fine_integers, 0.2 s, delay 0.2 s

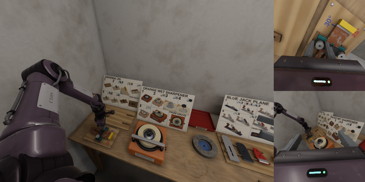R 474 -189 468, 28 94 -19, 92 -32 -24, 110. L 398 505 44, 0 0 -100, -80 -60 0, 31. Base. Camera 131 46 723, 70 42 -58, 51 -86 0
47367,-18946,46761,-16655,-9463,-11388,11000,39779,50467,4444,28108,-13947,4,3087,0,0,0

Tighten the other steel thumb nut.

47367,-18956,46768,-16650,-9465,-11402,11000,39780,50488,4429,31350,-740,0,3087,-3,-15,0
